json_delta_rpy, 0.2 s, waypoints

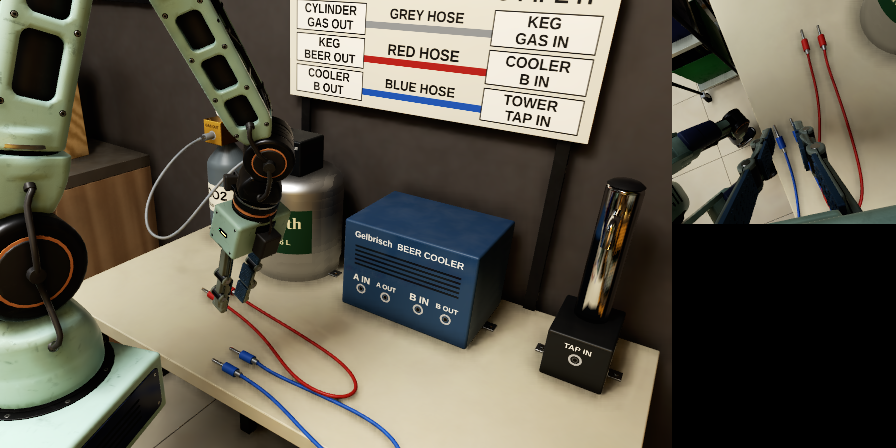R 331 -81 899, 16 31 -94, 89 -46 0, 30. Base. Camera -338 -428 1358, 88 24 -41, 27 -96 3

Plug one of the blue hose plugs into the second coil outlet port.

{"arm": {"position": {"x": -24.9, "y": -8.7, "z": -43.0}, "rotation": {"roll": -0.5, "pitch": 0.2, "yaw": 8.0}}}
